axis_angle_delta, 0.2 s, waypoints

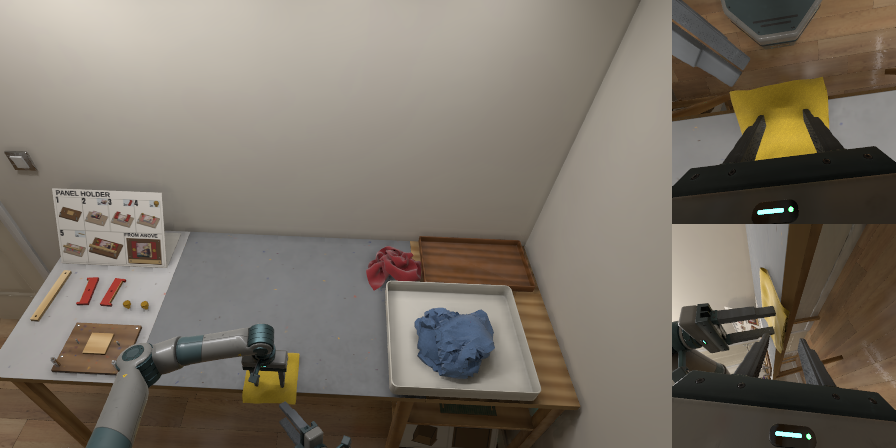R 449 -64 13, 71 65 -28, -37 0 -93, 54. L 547 -2 16, 0 0 -100, -1 100 0, 70. Base. Camera -75 -227 1349, 71 3 -70, 5 -100 2

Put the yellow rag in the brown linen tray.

right position: 0.1 0.2 -0.2; gripper: 5.0
left position: -0.1 0.0 -0.2; rotation: 0.21 0.91 -0.35 0.2
base: 0.0 0.0 0.0
